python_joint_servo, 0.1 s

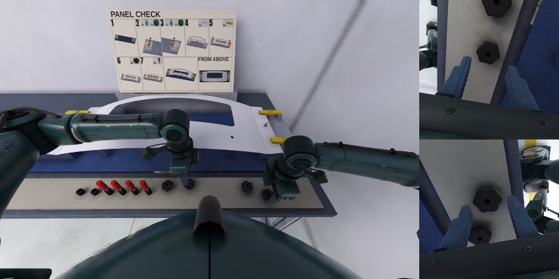R joints 66 59 -85 134 70 -87 -15, 311 -201 38, 0 0 -100, -100 0 0, 49. L joints 81 32 -91 119 81 -89 -3, 355 77 77, -1 0 -100, 100 0 -1, 49. Torso joints 360. Base. Head 0 46. Camera 110 0 493, 70 0 -72, 0 -100 0
right.servo_j([1.147, 1.032, -1.484, 2.330, 1.219, -1.516, -0.269])
right.gripper.move(0.049)
left.servo_j([1.408, 0.557, -1.585, 2.070, 1.408, -1.550, -0.052])
left.gripper.move(0.049)
torso.move(0.360)
base.move(0.000, 0.000, 0.000)
head.move(0.000, 0.798)

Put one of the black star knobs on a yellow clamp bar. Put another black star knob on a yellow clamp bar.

right.servo_j([1.133, 1.028, -1.488, 2.318, 1.203, -1.506, -0.239])
left.servo_j([1.396, 0.555, -1.594, 2.062, 1.391, -1.540, -0.058])
